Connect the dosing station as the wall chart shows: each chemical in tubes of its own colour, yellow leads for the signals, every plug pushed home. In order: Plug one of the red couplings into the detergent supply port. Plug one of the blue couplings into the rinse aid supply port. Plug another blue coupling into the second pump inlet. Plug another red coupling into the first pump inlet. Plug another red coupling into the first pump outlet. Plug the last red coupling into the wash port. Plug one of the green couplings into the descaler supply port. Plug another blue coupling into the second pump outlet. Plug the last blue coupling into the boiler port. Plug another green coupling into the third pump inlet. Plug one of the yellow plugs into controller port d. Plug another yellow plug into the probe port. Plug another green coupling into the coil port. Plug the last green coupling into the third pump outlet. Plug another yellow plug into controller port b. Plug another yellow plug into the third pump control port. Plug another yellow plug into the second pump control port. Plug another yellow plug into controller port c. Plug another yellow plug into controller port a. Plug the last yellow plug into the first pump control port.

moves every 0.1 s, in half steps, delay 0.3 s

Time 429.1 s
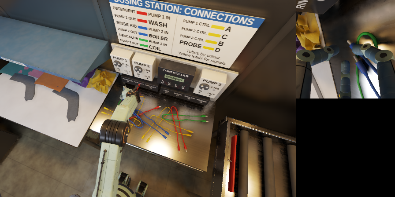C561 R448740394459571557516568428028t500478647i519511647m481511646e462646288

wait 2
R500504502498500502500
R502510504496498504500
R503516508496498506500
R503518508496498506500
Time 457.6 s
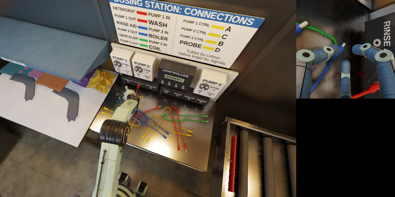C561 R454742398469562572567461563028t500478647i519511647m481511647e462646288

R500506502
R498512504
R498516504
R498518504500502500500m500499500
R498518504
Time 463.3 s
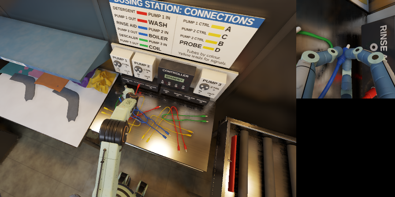C561 R452741401470562573569461561008t500486646i507503643m489509646e461647289

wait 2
R498498502496502502500
R498498502492504501500
R496496502490506501500
R496494504490510501500
R496492506488514501500
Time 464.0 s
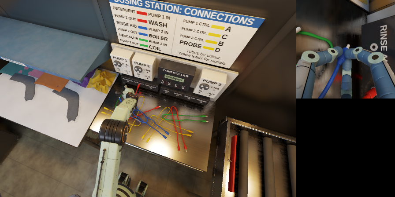C561 R452741401470562572569462561008t500485646i507503643m489509646e461647289

R496492506488520501500
R495490508492526503500
R495488508494530505500
R495490508497530508500
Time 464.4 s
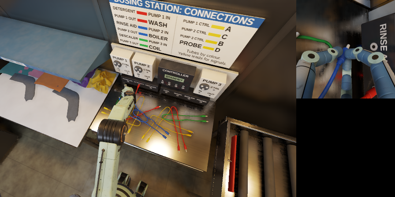C561 R451740402475568569574467559008t500486646i506503643m489509646e459646289

R497492508501532508500
R495494508503532508500
R495494508505532510500
R497494506507532511500t500509496i496498499m509490494
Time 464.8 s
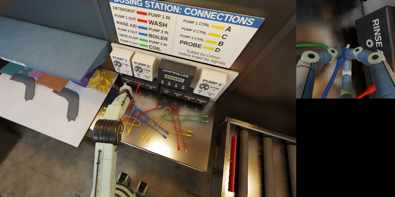C561 R451738404486570570586473544008t500486646i506503643m490509646e455645288

R497494506507532511500
R497498508507532511500
R497500508509532511500
R499500508511530511500t500508496i499499499m506490495
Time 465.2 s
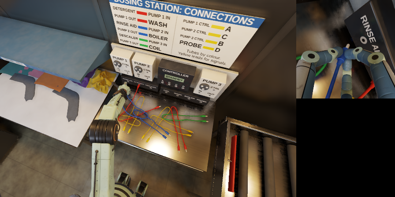C561 R450737406499567574596479521007t500486646i506503643m490509646e452644288

R499498506513526513500t500506497i498499499m503492497
R500500504515522513500t500497502i506505503m496503503
R500502504515516511500
R500502504513510511500t500497502
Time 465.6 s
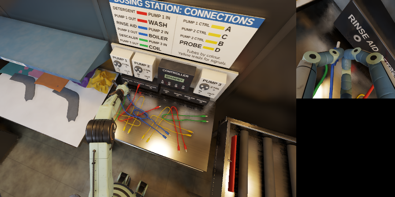C561 R450736407511562578599487497000t500490644i505502643m493504644e448645289

R500502504511508511500
R502500502507504507500
R500500502506502504500
hold
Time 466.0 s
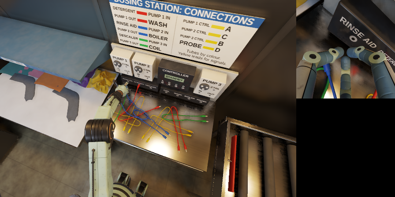C561 R450736409515555582599498483008t500487646i510506646m489506646e447646290

hold
hold
R500500500500498500500t500499500i502501500m499501500
R500502498500494496500t500492500i507504500m493504500
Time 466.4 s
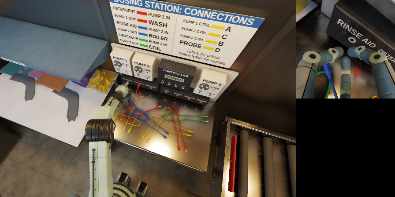C561 R450736409515552584598503481010t500487647i511507646m489507646e447647290

R500504496501490492500
R498506496503484488500
R498506496503478486500
R501506494501474486500
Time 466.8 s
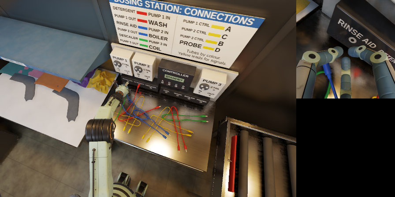C561 R450736409514551585598501483014t500485647i513508646m487508646e447647290

R501506494501472486500
R499508494501470486500
R499510492501468486500
R497508492501468486500
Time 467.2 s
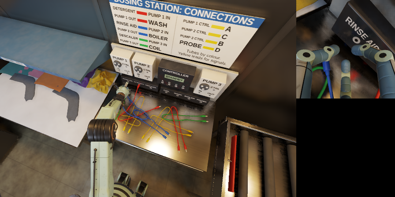C561 R450737408506549587600491498025t500479647i518510646m482511646e449647290

R499508494499468486500
R497508494499466486500
R499508494497466486500
R497508494495468486500
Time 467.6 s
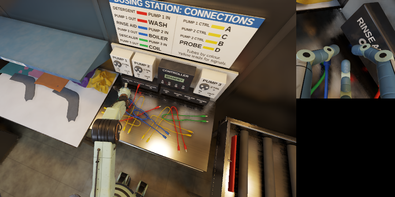C561 R449739406491548587596481520026t500479647i518511646m482511647e454647290

R499508494495468484500
R497508494495470484500
R499508494495472484500
R498506496495476486500
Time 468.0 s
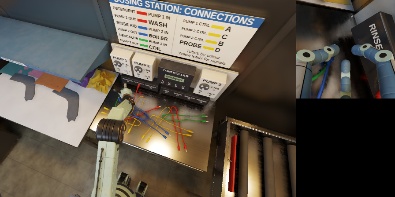C561 R448741405476552582586471543026t500479647i518511646m482511647e458648290

R498504498495482488500
R498504498497486490500
R500502498499490492500
R500500498
